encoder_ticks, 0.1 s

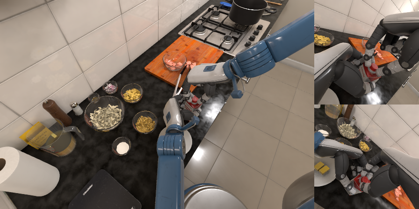R joints 91 15 -116 117 -141 50 -106, 531 165 145, 0 1 -100, 62 79 1, 18, tips 21 44 177, 34 83 177, 9 85 178, -15 61 79, -31 60 72. L joints -28 18 -2 127 34 -31 52, 532 165 92, 40 -79 -46, -89 -45 0, 48, tips 21 -31 176, 30 -99 178, 6 -100 178, -18 -100 173, -40 -97 155. Torso joints 588. Camera 145 383 693, 57 -8 -82, -14 -99 0
3078,2213,732,3377,442,2611,843,18,21,44,177,34,83,177,9,85,178,-15,61,79,-31,60,72,1728,2247,2024,3498,2431,1699,2637,48,21,-31,176,30,-99,178,6,-100,178,-18,-100,173,-40,-97,155,588

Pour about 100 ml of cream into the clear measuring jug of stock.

3083,2214,735,3380,446,2613,843,3,22,53,175,33,78,176,9,82,177,-14,61,79,-31,60,72,1727,2247,2023,3498,2431,1701,2637,33,23,-71,164,29,-76,171,6,-90,174,-17,-95,171,-40,-97,155,588
